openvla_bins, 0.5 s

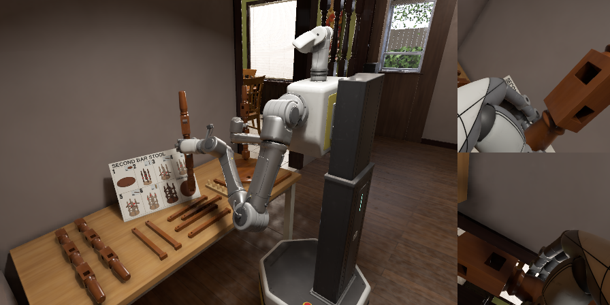R 109 -194 1776, 70 -13 71, -71 -24 66, 28, tips 15 27 134, 25 72 135, 7 72 135, -11 72 131. L -206 -51 1295, -20 -12 97, 98 -12 18, 28, tips 15 -26 134, 26 -69 135, 7 -71 135, -11 -72 131. Base. Camera 1411, -4 -92 -39

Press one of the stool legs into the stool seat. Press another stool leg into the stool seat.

129 133 130 128 128 128 33 127 128 128 128 128 128 128 128 128 128 128 128 128 128 128 128 128 128 34 128 128 128 128 128 128 128 128 128 128 128 128 128 128 128
